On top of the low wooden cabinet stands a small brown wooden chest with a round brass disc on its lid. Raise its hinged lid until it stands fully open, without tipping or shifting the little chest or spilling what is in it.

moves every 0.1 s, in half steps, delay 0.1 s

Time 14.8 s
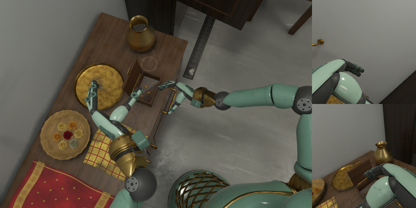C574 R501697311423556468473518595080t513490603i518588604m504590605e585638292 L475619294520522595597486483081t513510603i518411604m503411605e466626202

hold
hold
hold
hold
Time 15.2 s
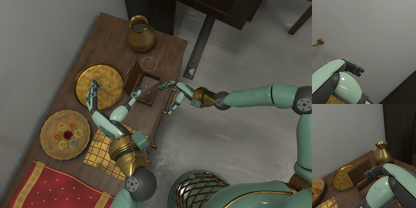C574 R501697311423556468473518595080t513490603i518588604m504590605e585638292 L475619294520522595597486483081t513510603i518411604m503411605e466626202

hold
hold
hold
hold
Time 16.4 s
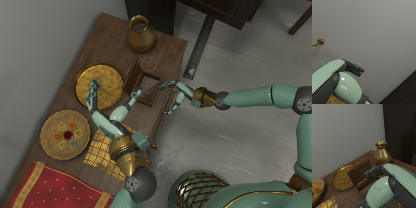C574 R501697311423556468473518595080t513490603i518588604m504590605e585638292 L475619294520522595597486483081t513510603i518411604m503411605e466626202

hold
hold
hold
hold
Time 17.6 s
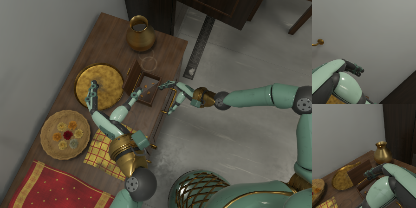C574 R501697311423556468473518595080t513490603i518588604m504590605e585638292 L475619294520522595597486483081t513510603i518411604m503411605e466626202

hold
hold
hold
hold
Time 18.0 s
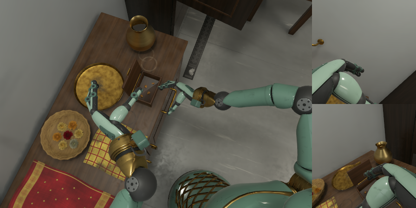C574 R501697311423556468473518595080t513490603i518588604m504590605e585638292 L475619294520522595597486483081t513510603i518411604m503411605e466626202

hold
hold
hold
hold
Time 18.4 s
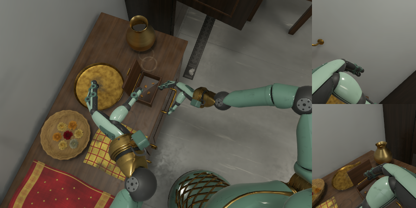C574 R501697311423556468473518595080t513490603i518588604m504590605e585638292 L475619294520522595597486483081t513510603i518411604m503411605e466626202

done
